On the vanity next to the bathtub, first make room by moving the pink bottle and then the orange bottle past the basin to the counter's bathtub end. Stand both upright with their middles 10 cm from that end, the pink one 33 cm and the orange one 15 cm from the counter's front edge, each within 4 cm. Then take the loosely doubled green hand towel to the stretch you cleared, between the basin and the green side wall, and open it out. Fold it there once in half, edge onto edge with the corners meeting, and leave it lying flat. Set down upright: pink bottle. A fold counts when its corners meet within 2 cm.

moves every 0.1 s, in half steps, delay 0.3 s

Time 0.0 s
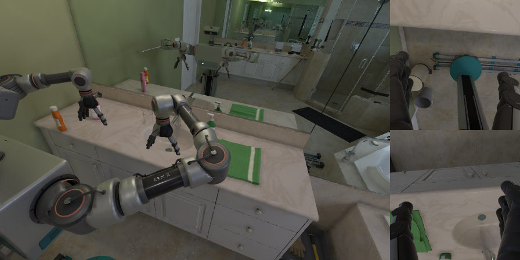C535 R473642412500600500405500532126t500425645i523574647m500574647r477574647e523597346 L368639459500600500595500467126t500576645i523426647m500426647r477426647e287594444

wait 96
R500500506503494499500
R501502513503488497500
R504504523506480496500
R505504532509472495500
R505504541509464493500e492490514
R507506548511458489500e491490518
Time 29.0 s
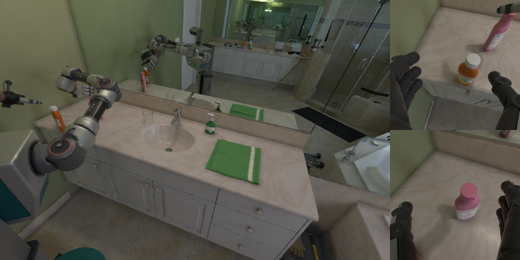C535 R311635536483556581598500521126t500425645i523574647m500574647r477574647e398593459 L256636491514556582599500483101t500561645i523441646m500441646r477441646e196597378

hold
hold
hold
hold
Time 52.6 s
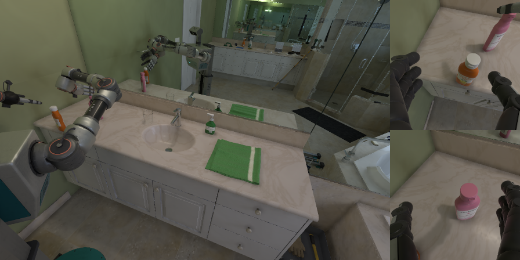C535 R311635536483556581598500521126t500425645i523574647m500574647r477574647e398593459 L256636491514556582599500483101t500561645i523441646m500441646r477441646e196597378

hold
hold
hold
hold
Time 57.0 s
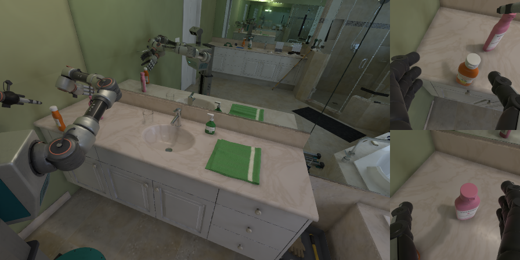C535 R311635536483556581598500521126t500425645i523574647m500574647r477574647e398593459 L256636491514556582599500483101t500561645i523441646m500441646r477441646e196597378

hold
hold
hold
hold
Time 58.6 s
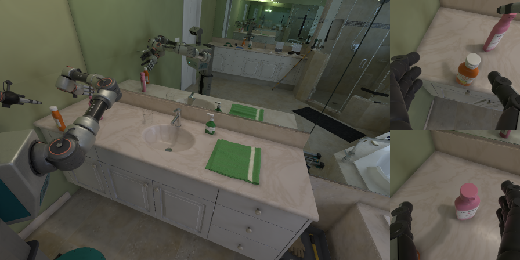C535 R311635536483556581598500521126t500425645i523574647m500574647r477574647e398593459 L256636491514556582599500483101t500561645i523441646m500441646r477441646e196597378

hold
hold
hold
hold
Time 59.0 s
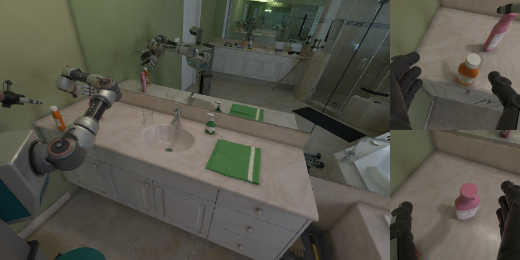C535 R311635536483556581598500521126t500425645i523574647m500574647r477574647e398593459 L256636491514556582599500483101t500561645i523441646m500441646r477441646e196597378

hold
hold
hold
hold
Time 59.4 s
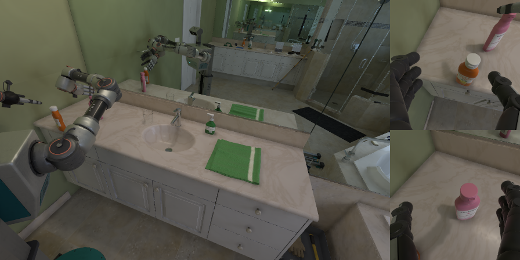C535 R311635536483556581598500521126t500425645i523574647m500574647r477574647e398593459 L256636491514556582599500483101t500561645i523441646m500441646r477441646e196597378

hold
hold
hold
hold
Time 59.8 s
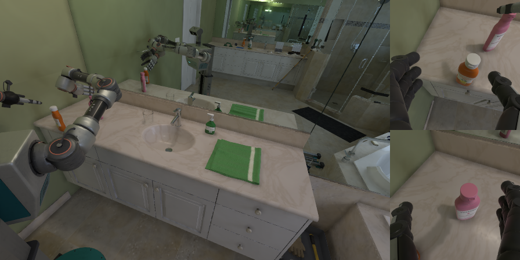C535 R311635536483556581598500521126t500425645i523574647m500574647r477574647e398593459 L256636491514556582599500483101t500561645i523441646m500441646r477441646e196597378

hold
hold
hold
hold
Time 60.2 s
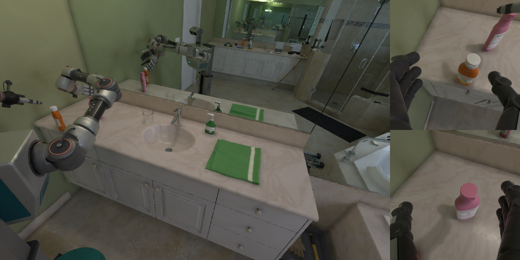C535 R311635536483556581598500521126t500425645i523574647m500574647r477574647e398593459 L256636491514556582599500483101t500561645i523441646m500441646r477441646e196597378

hold
hold
hold
hold
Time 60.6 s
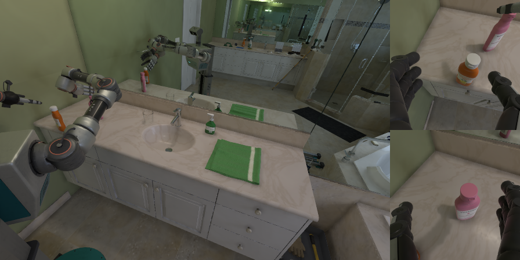C535 R311635536483556581598500521126t500425645i523574647m500574647r477574647e398593459 L256636491514556582599500483101t500561645i523441646m500441646r477441646e196597378

hold
hold
hold
hold
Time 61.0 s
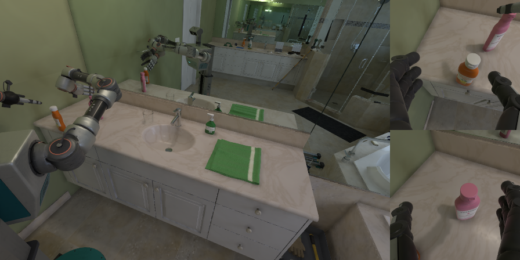C535 R311635536483556581598500521126t500425645i523574647m500574647r477574647e398593459 L256636491514556582599500483101t500561645i523441646m500441646r477441646e196597378

hold
hold
hold
hold
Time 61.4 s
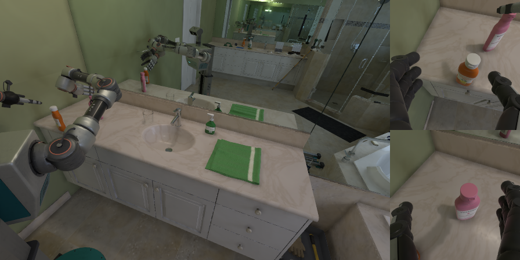C535 R311635536483556581598500521126t500425645i523574647m500574647r477574647e398593459 L256636491514556582599500483101t500561645i523441646m500441646r477441646e196597378

hold
hold
hold
hold
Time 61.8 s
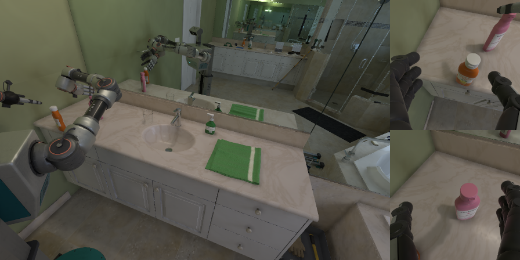C535 R311635536483556581598500521126t500425645i523574647m500574647r477574647e398593459 L256636491514556582599500483101t500561645i523441646m500441646r477441646e196597378

hold
hold
hold
hold
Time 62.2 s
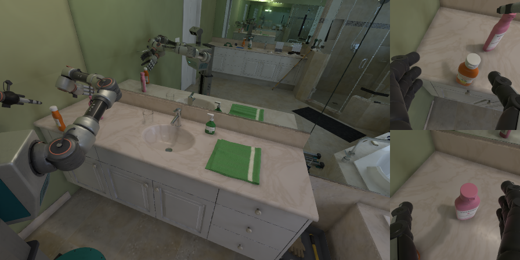C535 R311635536483556581598500521126t500425645i523574647m500574647r477574647e398593459 L256636491514556582599500483101t500561645i523441646m500441646r477441646e196597378

hold
hold
hold
hold
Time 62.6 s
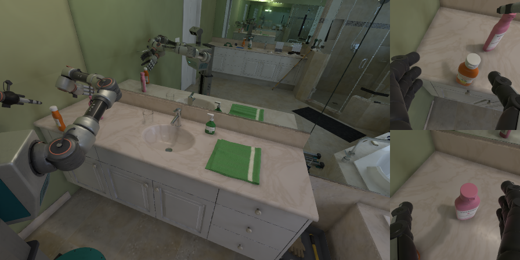C535 R311635536483556581598500521126t500425645i523574647m500574647r477574647e398593459 L256636491514556582599500483101t500561645i523441646m500441646r477441646e196597378

hold
hold
hold
hold
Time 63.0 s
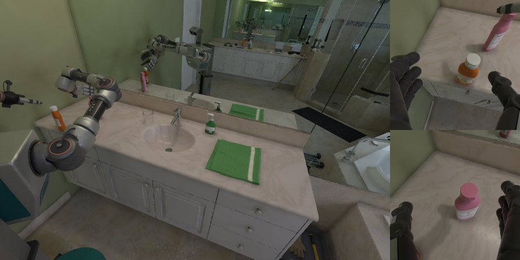C535 R311635536483556581598500521126t500425645i523574647m500574647r477574647e398593459 L256636491514556582599500483101t500561645i523441646m500441646r477441646e196597378

hold
hold
hold
hold
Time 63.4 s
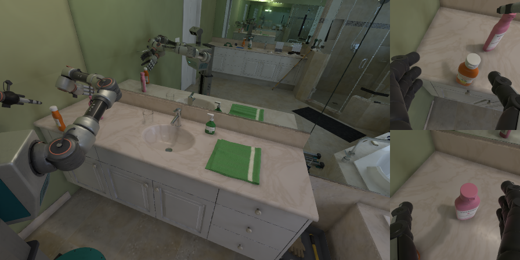C535 R311635536483556581598500521126t500425645i523574647m500574647r477574647e398593459 L256636491514556582599500483101t500561645i523441646m500441646r477441646e196597378

hold
hold
hold
hold
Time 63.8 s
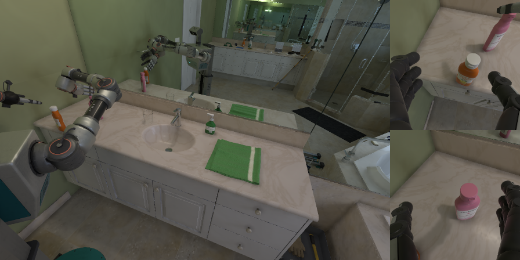C535 R311635536483556581598500521126t500425645i523574647m500574647r477574647e398593459 L256636491514556582599500483101t500561645i523441646m500441646r477441646e196597378

hold
hold
hold
hold
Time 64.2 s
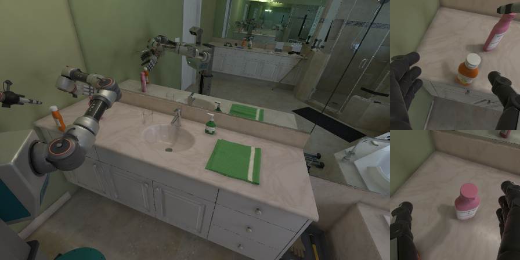C535 R311635536483556581598500521126t500425645i523574647m500574647r477574647e398593459 L256636491514556582599500483101t500561645i523441646m500441646r477441646e196597378

hold
hold
hold
hold
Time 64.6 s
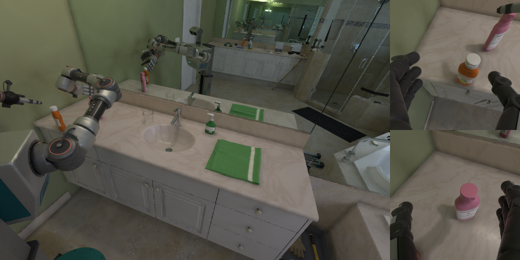C535 R311635536483556581598500521126t500425645i523574647m500574647r477574647e398593459 L256636491514556582599500483101t500561645i523441646m500441646r477441646e196597378

hold
hold
hold
hold
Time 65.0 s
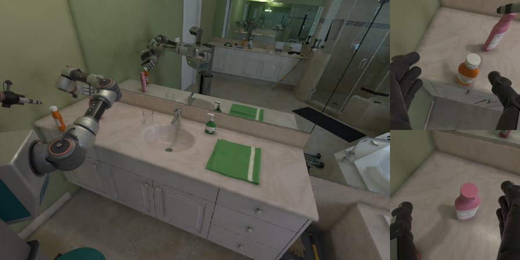C535 R311635536483556581598500521126t500425645i523574647m500574647r477574647e398593459 L256636491514556582599500483101t500561645i523441646m500441646r477441646e196597378

hold
hold
hold
hold
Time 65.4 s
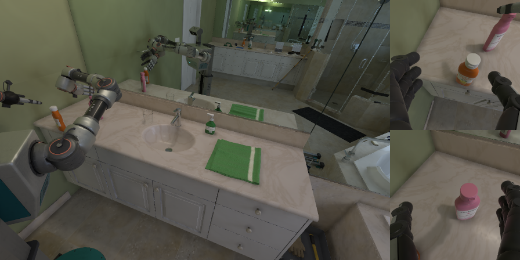C535 R311635536483556581598500521126t500425645i523574647m500574647r477574647e398593459 L256636491514556582599500483101t500561645i523441646m500441646r477441646e196597378

hold
hold
hold
hold
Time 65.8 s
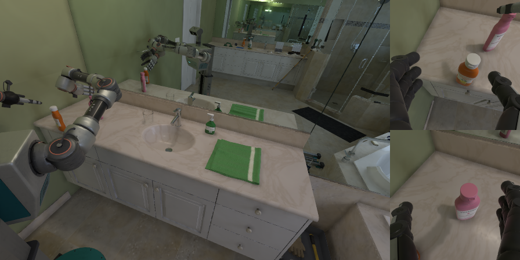C535 R311635536483556581598500521126t500425645i523574647m500574647r477574647e398593459 L256636491514556582599500483101t500561645i523441646m500441646r477441646e196597378

hold
hold
hold
hold
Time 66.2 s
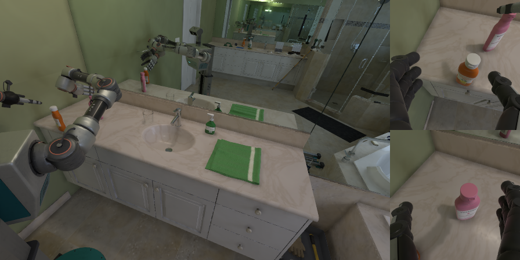C535 R311635536483556581598500521126t500425645i523574647m500574647r477574647e398593459 L256636491514556582599500483101t500561645i523441646m500441646r477441646e196597378

hold
hold
hold
hold
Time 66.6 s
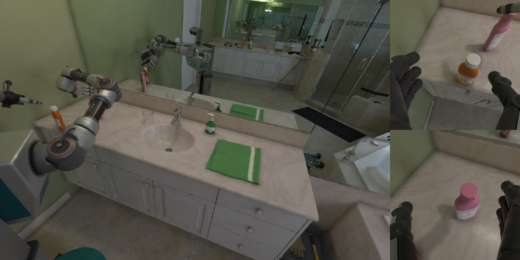C535 R311635536483556581598500521126t500425645i523574647m500574647r477574647e398593459 L256636491514556582599500483101t500561645i523441646m500441646r477441646e196597378

hold
hold
hold
hold
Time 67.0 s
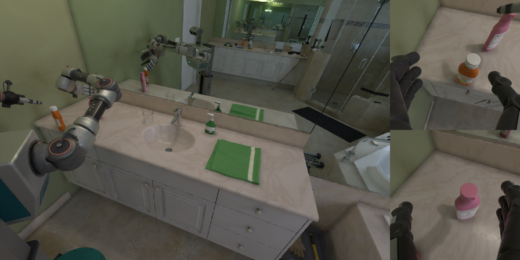C535 R311635536483556581598500521126t500425645i523574647m500574647r477574647e398593459 L256636491514556582599500483101t500561645i523441646m500441646r477441646e196597378

hold
hold
hold
hold
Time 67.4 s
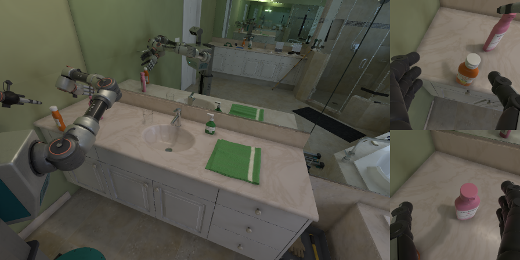C535 R311635536483556581598500521126t500425645i523574647m500574647r477574647e398593459 L256636491514556582599500483101t500561645i523441646m500441646r477441646e196597378

B499498500
B493491500
B485483500
B481478499
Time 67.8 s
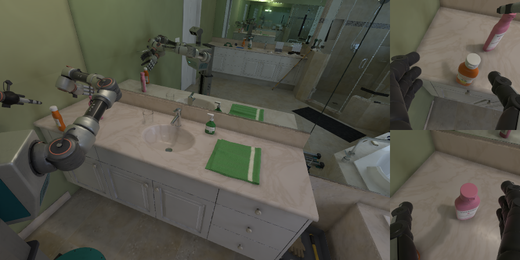C535 R311635536483556581598500521126t500425645i523574647m500574647r477574647e398593459 L256636491514556582599500483101t500561645i523441646m500441646r477441646e196597378

B486483499
hold
hold
hold
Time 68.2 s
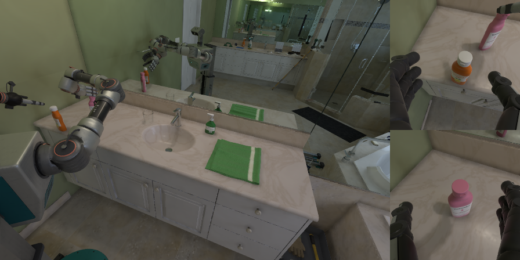C535 R318636534483556581598500520126t500425645i523574647m500574647r477574647e406593456 L263636488514556582599500483101t500561645i523441646m500441646r477441646e204597376

hold
hold
hold
hold
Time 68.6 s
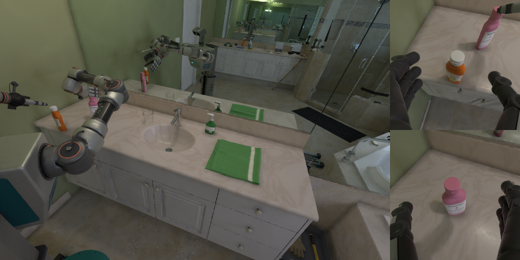C535 R319636534483556581598500521126t500425645i523574647m500574647r477574647e407593456 L264636488514556582599499483101t500561645i523441646m500441646r477441646e206597375

hold
hold
hold
hold
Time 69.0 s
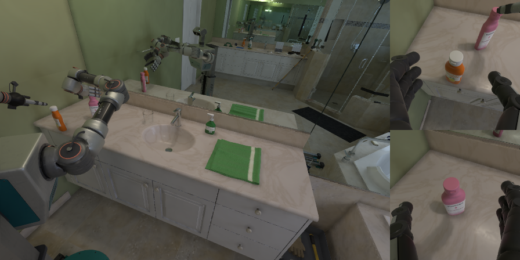C535 R321635533483556581598500520126t500425645i523574647m500574647r477574647e408593456 L267635488514556582599500483101t500561645i523441646m500441646r477441646e206597375

hold
hold
hold
hold
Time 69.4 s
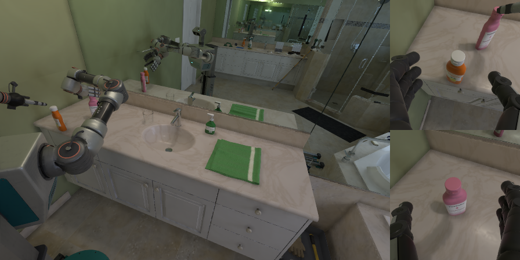C535 R321635533483556581598500520126t500425645i523574647m500574647r477574647e408593456 L266635488514556582599500483101t500561645i523441646m500441646r477441646e206597375

hold
hold
hold
hold
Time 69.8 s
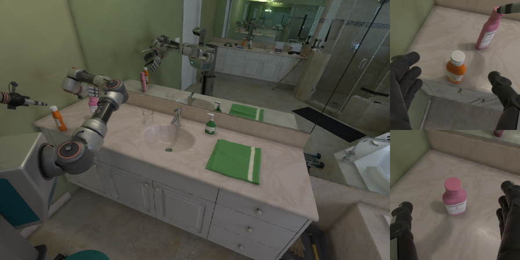C535 R321636533483556581598500520126t500425645i523574647m500574647r477574647e408593456 L266636488514556582599500483101t500561645i523441646m500441646r477441646e206597375

hold
R501512498504498501500t500502500i500498500m500498500r500498500 L496514499507504498500
R502524494510496502500t500505500i500495500m500495500r500495500 L494530498515508495500t500504500i500496500m500496500r500496500
R501538492514496503500 L491548496521514491500
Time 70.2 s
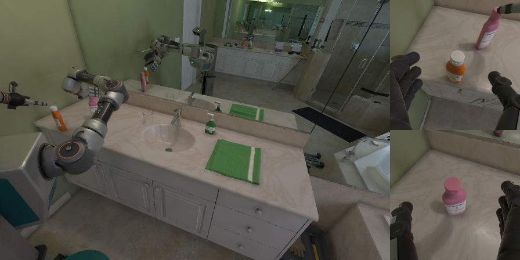C535 R321636533483556581598500520126t500425645i523574647m500574647r477574647e408593456 L266636488514556582599500483101t500561645i523441646m500441646r477441646e206597375

R502550490517494505500t500504500i500496500m500496500r500496500 L486562497527518491500
R502556490519494505500t500503501i500499500m500499500r500499500 L485568494530520490500
R502554490519494505500t500511503i500495502m500495502r500495502 L487568495530520488500
R503554488520492504500t500501500i500500499m500500499r500501500 L487566495530520488500
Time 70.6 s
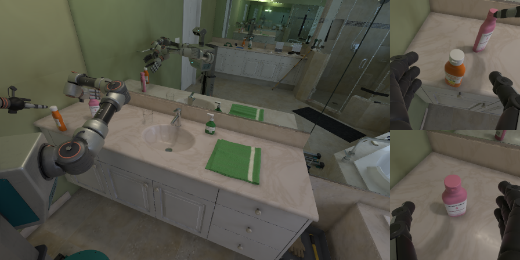C535 R321640532480550584597500523123t500429645i523569647m500569647r477569647e410596456 L265642487521547586597499477106t500563645i523439646m500439646r477439646e202604372

R504550491520494504500t500506502i500496501m500496501r500496501 L487564495530518490500
R503540493516496504500t500496498i500501499m500501499r500501499e505530504 L489554496524514492500
R500530494511496504500t500502500i500499500m500499500r500499500e501520503 L490538498517510494500
R500516496t500496498i500502499m500502499r500502499 L496520500510506495500
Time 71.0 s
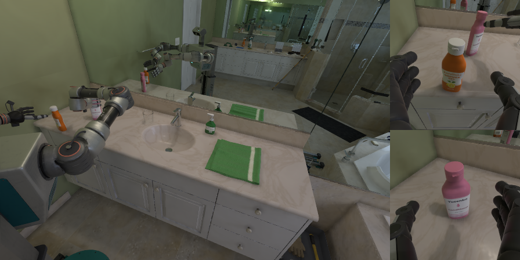C535 R322654530473535590596500529114t500435647i523566647m500566647r477566648e414606458 L262658486539522589592499460109t500565645i523438646m500438646r477438646e197627365

L500506500
hold
hold
R500500500
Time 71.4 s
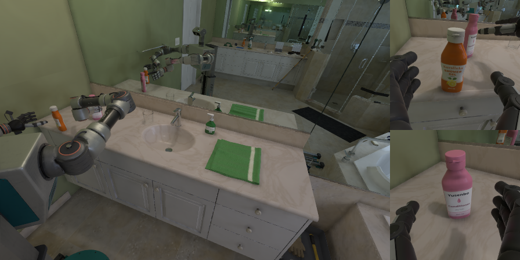C535 R322659529470528591595500531115t500434646i523566647m500566647r477566647e414609458 L261665486546510588589500454109t500565645i523438646m500438646r477438646e197634364

hold
hold
hold
hold
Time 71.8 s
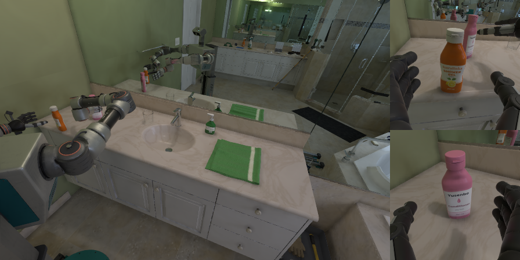C535 R322659528471528591595500531118t500431645i523567647m500567647r477567647e414609458 L261664486546510588589500454109t500565645i523438646m500438646r477438646e197634364

hold
hold
hold
hold
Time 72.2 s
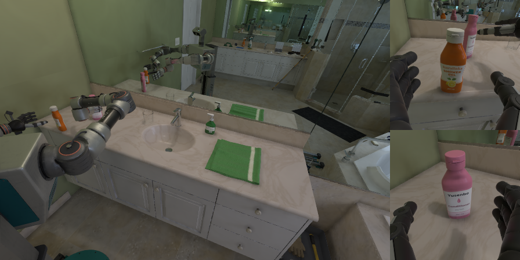C535 R322659528471528591595500531118t500431645i523567647m500567647r477567647e414609458 L261664486545510588589500454109t500565645i523438646m500438646r477438646e197634364

hold
hold
hold
hold
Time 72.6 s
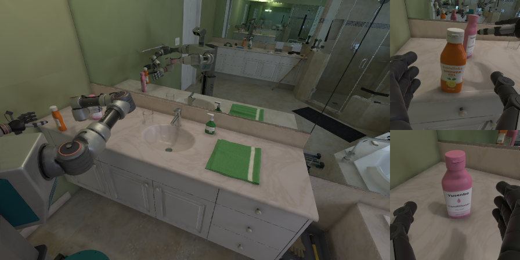C535 R322659529471528591595500531118t500431645i523567647m500567647r477567647e414609458 L261664486545510588589500454109t500565645i523438646m500438646r477438646e197634364

hold
hold
hold
hold
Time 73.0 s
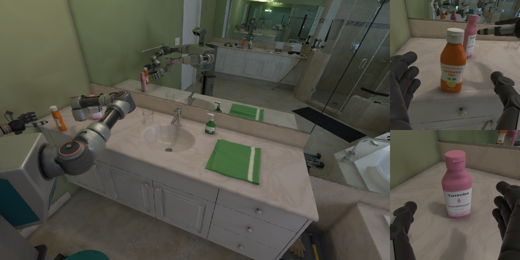C535 R322659529471528591595500531118t500431645i523567647m500567647r477567647e414609458 L261664486545510588589500454109t500565645i523438646m500438646r477438646e197634364

hold
hold
hold
hold
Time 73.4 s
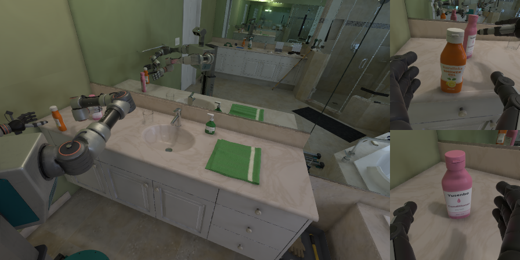C535 R322659529471528591595500531118t500431645i523567647m500567647r477567647e414609458 L261664486545510588589500454109t500565645i523438646m500438646r477438646e197634364

hold
hold
hold
hold
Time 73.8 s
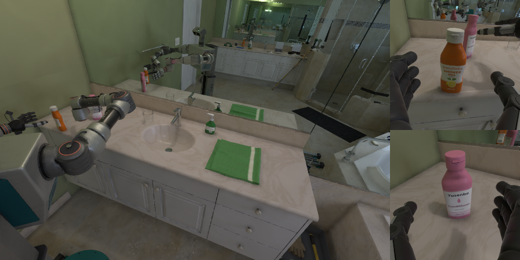C535 R322659529471528591595500531118t500431645i523567647m500567647r477567647e414609458 L261664486545510588589500454109t500565645i523438646m500438646r477438646e197634364

hold
hold
hold
hold
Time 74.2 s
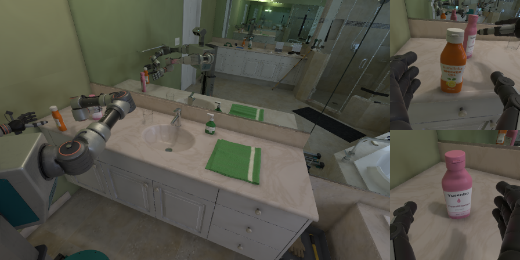C535 R322659529471528591595500531118t500431645i523567647m500567647r477567647e414609458 L261664486545510588589500454109t500565645i523438646m500438646r477438646e197634364

hold
hold
hold
hold
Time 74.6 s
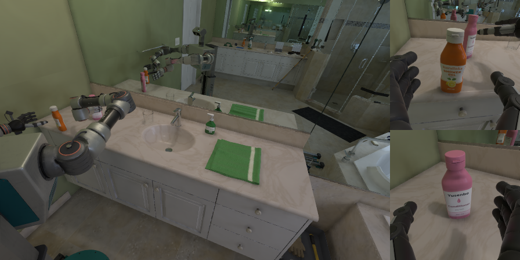C535 R322659529471528591595500531118t500431645i523567647m500567647r477567647e414609458 L261664486545510588589500454109t500565645i523438646m500438646r477438646e197634364

hold
hold
hold
hold
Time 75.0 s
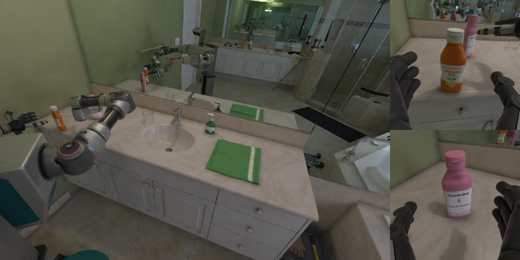C535 R322659529471528591595500531118t500431645i523567647m500567647r477567647e414609458 L261664486545510588589500454109t500565645i523438646m500438646r477438646e197634364

hold
hold
hold
hold
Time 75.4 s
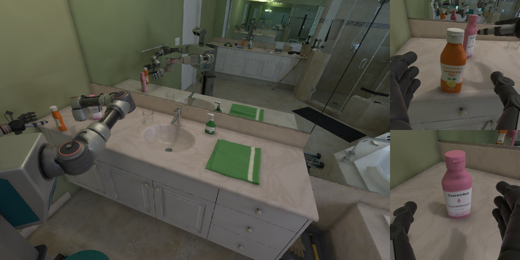C535 R322659529471528591595500531118t500431645i523567647m500567647r477567647e414609458 L261664486545510588589500454109t500565645i523438646m500438646r477438646e197634364

hold
hold
hold
hold
